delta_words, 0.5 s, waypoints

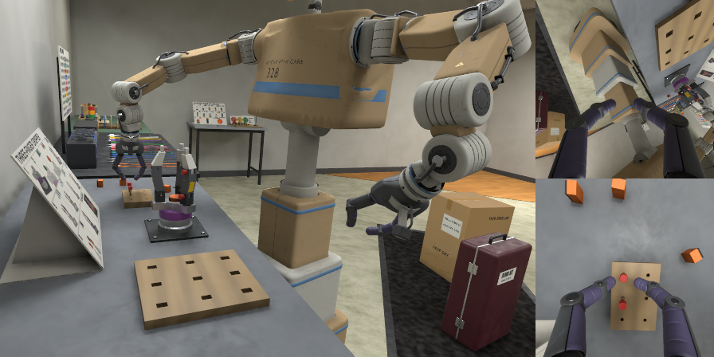R -474 343 1252, -9 97 20, 91 0 41, 25, tips 0 -21 146, 0 21 146. L 199 235 633, -28 72 64, -94 -34 -3, 25, tips 0 21 146, 0 -20 147. Base. Camera 422, 2 24 97, 100 -8 0

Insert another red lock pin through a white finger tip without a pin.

R left 1 down 20 away 2 tipaway 1 ccw 1 open 1t500500500i500500500 L right 0i500500500 B500500500
